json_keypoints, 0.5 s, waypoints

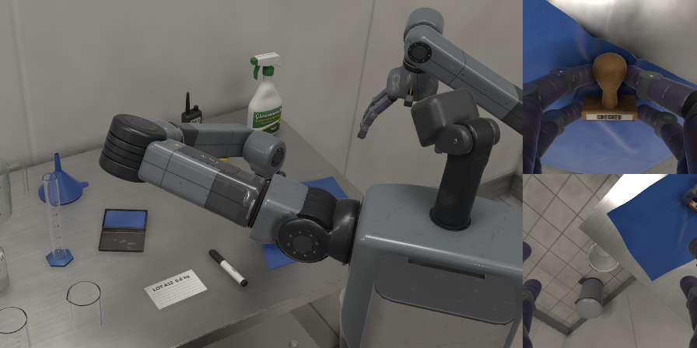R 527 95 343, 0 0 -100, 0 100 0, 151, tips 22 -87 176, 22 87 176, -22 87 176, -22 -87 176. L 481 361 31, 18 -11 -98, 52 86 0, 23, tips 22 20 176, 22 -22 176, -22 -38 176, -22 38 176. Camera -986 135 1332, 78 14 -61, 23 -97 7
{"right": {"points": [526.6, 95.4, 463.2, 526.6, 9.6, 343.2, 526.8, 180.9, 343.1], "thumb": [22.1, -87.4, 176.0], "index": [22.1, 87.2, 176.1], "middle": [-22.1, 87.2, 176.1], "ring": [-22.1, -87.2, 176.1]}, "left": {"points": [459.3, 374.4, 147.9, 492.1, 379.8, 30.6, 470.0, 343.0, 30.6], "thumb": [22.1, 20.3, 175.6], "index": [22.1, -21.9, 175.7], "middle": [-22.1, -37.9, 175.8], "ring": [-22.1, 38.4, 175.6]}}

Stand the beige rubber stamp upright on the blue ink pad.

{"right": {"points": [526.4, 95.1, 463.3, 526.5, 9.4, 343.3, 526.6, 180.7, 343.2]}, "left": {"points": [451.0, 397.4, 274.1, 479.9, 396.4, 156.8, 465.4, 372.3, 156.8], "thumb": [22.1, 11.8, 172.4], "index": [22.1, -9.7, 171.4], "middle": [-22.1, -24.7, 173.0], "ring": [-22.1, 25.7, 172.9]}}
